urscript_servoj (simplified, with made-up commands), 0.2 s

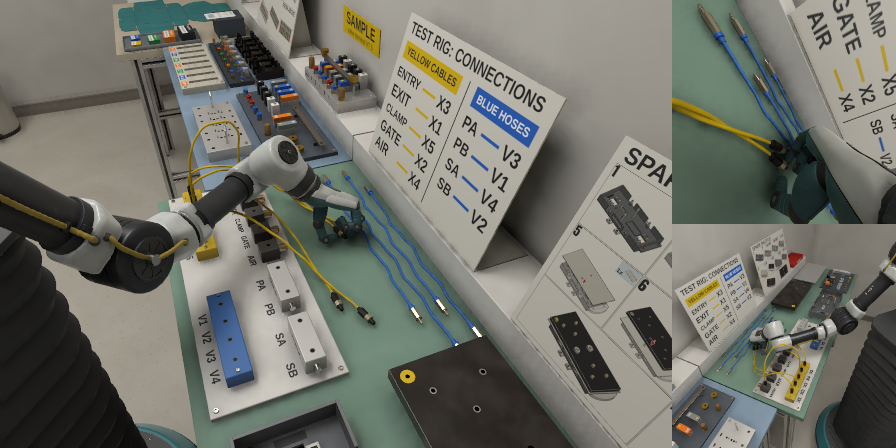R joints 23 11 62 -31 -71 40, 497 -438 851, -26 -27 -93, 72 -69 0, 8, tips 18 30 106, 18 64 108, 7 43 74, -10 40 66, -21 40 59. Torso joints 446. Base. Camera -165 -668 1480, 72 27 -64, 35 -94 0
servoj([0.4028, 0.1850, 1.0876, -0.5411, -1.2313, 0.7036])
rq_move(233)
set_thumb([0.018, 0.030, 0.106])
set_index([0.018, 0.064, 0.108])
set_middle([0.007, 0.043, 0.074])
set_ring([-0.010, 0.040, 0.066])
set_little([-0.021, 0.040, 0.059])
set_torso([0.446])
set_base([0.000, 0.000, 0.0000])

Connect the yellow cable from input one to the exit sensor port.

servoj([0.4365, 0.1599, 1.0385, -0.5702, -1.2198, 0.7163])
set_thumb([0.017, 0.030, 0.107])
set_index([0.017, 0.064, 0.108])
set_middle([0.007, 0.043, 0.073])
